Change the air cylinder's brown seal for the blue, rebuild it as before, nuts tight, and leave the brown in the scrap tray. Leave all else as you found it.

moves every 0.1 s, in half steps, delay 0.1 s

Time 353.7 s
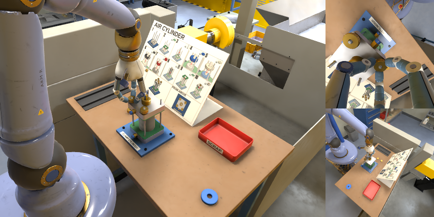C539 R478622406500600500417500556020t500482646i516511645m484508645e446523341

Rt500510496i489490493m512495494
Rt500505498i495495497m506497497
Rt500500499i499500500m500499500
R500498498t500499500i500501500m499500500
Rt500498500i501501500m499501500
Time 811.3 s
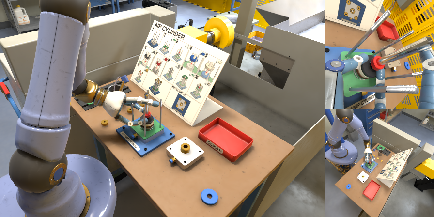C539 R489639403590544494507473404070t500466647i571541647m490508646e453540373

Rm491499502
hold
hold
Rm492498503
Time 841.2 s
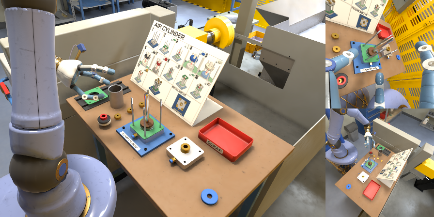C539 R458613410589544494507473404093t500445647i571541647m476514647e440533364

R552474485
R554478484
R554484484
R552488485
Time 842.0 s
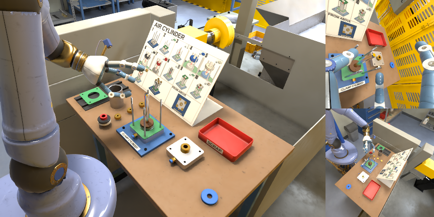C539 R481607403590544494507472404093t500445647i571541647m476514647e441527347

R545500491
R541504492
R529516495
R514526498
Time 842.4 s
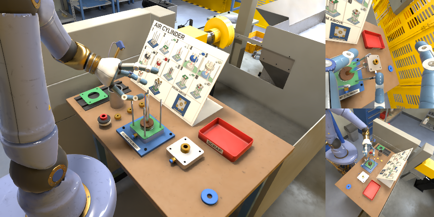C539 R490609402590544494507473404093t500445647i571541647m476514647e442527346

R506526499
R500522500
R498512500
R500504500
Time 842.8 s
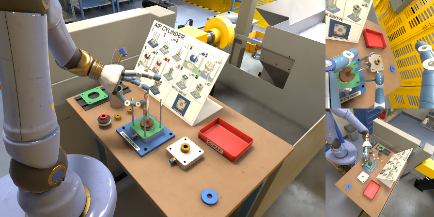C539 R490613402590544494507473404093t500445647i571541647m476514647e444528349

hold
hold
Rt500504500m503499500
hold
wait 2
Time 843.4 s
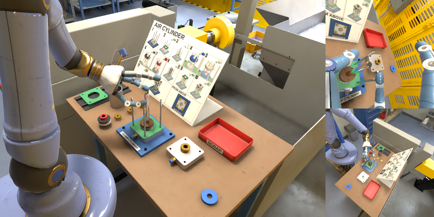C539 R490613402590544494507473404089t500449647i571541647m478513647e444528349

R500500500
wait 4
R500500500
R500502502
R500504502
R500506502
R500506500
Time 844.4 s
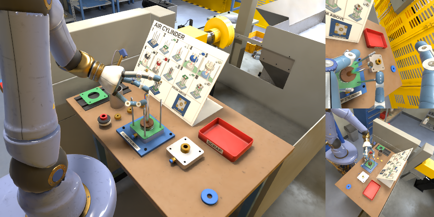C539 R490614402590544494507473404089t500449647i571541647m478513647e444528350

R500506500
R500508500
R500510500
R500510500
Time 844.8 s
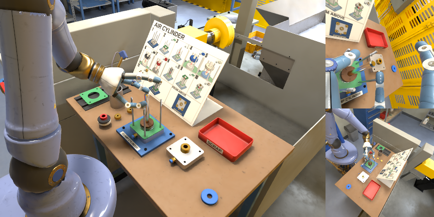C539 R490616402590544494507473404089t500449647i571541647m478513647e445529352

R500508500
R500508500
R500510500
R500510500
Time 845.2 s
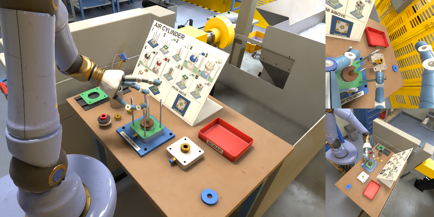C539 R490618402590544494507473404089t500449647i571541647m478513647e446529354

R500510500
R500510500
R500510500
R500510500
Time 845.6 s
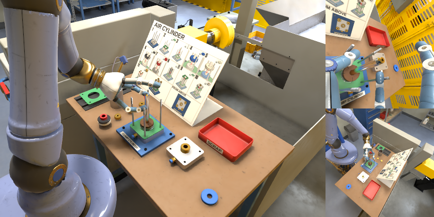C539 R490621402590544494507473404089t500449647i571541647m478513647e447530356

R500512500
R500512500
R500512500
R500512500
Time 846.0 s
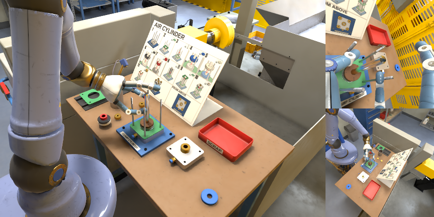C539 R490623402590544494507473404089t500449647i571541647m478513647e448531358

R500512500
R500512500
R502512500
R502512500
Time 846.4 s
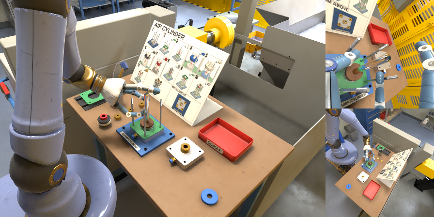C539 R490626402590544494507473404089t500449647i571541647m478513647e449532361

R500510500
R498510500
R498510500
R500510500
